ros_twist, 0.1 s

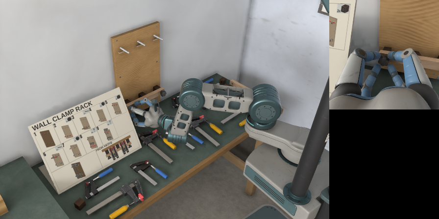R 730 321 120, 95 30 -10, 16 -74 -65, 35, tips 0 -27 158, 27 0 158, 0 27 158, -27 0 158. Base. Camera -412 940 1119, 65 -45 -61, -57 -82 0

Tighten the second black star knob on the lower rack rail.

twist: {linear: {x: 0.005, y: 0.003, z: 0.001}, angular: {x: 0.00, y: -0.03, z: -0.15}}
gripper: {position: 0.026}
thumb: {thumb_x: 0.000, thumb_y: -0.017, thumb_z: 0.001}
index: {index_x: 0.000, index_y: 0.000, index_z: 0.000}
middle: {middle_x: 0.000, middle_y: 0.000, middle_z: 0.000}
ring: {ring_x: 0.000, ring_y: 0.000, ring_z: 0.000}
cmd_vel: {linear: {x: 0.000, y: 0.000}, angular: {z: 0.00}}
